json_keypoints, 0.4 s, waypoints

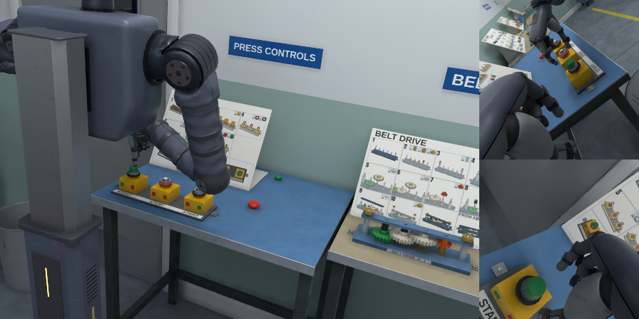R 335 83 120, 3 1 -100, 91 42 3, 34, tips 15 13 125, 15 80 125, 6 44 74, -10 40 66, -21 39 60. L 398 360 171, -5 -26 -97, 16 95 -26, 19, tips 15 -23 125, 15 -70 125, 6 -43 74, -10 -41 66, -22 -39 59. Camera -843 -676 700, 88 30 -38, 36 -93 8
{"right": {"points": [330.9, 82.4, 240.4, 310.7, 72.1, 119.5, 359.3, 94.7, 121.4], "thumb": [15.2, 13.2, 124.8], "index": [15.5, 80.1, 125.4], "middle": [6.4, 43.5, 74.4], "ring": [-9.5, 39.7, 65.7], "little": [-21.3, 38.7, 59.6]}, "left": {"points": [403.6, 390.6, 286.4, 401.2, 378.5, 165.5, 394.8, 341.3, 175.7], "thumb": [14.8, -22.8, 124.9], "index": [15.3, -70.4, 125.4], "middle": [6.3, -43.3, 74.2], "ring": [-9.7, -40.7, 65.7], "little": [-21.6, -39.0, 59.3]}}

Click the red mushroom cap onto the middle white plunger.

{"right": {"points": [352.8, -75.4, 247.9, 329.2, -86.2, 127.7, 377.8, -63.6, 128.1], "thumb": [15.3, 12.5, 124.8], "index": [15.5, 79.6, 125.4], "middle": [5.7, 43.5, 74.0], "ring": [-9.6, 39.7, 65.9], "little": [-20.8, 38.8, 58.9]}, "left": {"points": [403.6, 389.9, 286.7, 401.3, 377.9, 165.7, 394.9, 340.6, 175.9], "thumb": [14.9, -22.9, 125.0], "index": [15.2, -69.8, 125.4], "middle": [6.2, -43.4, 74.4], "ring": [-9.7, -40.5, 65.1], "little": [-21.3, -39.2, 58.6]}}
